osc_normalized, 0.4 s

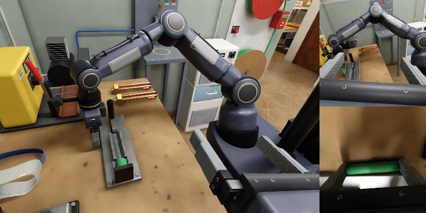R 598 -253 20, 3 0 -100, 7 -100 0, 100. L 392 120 301, -12 -99 -11, -96 14 -23, 110. Camera 567 251 492, -31 -75 -59, -94 33 7

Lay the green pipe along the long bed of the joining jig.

[-0.011, 0.136, 0.225, 0.000, -0.055, -0.001, -0.63, 0.000, 0.000, 0.000, 0.000, 0.000, 0.000, -1.00]
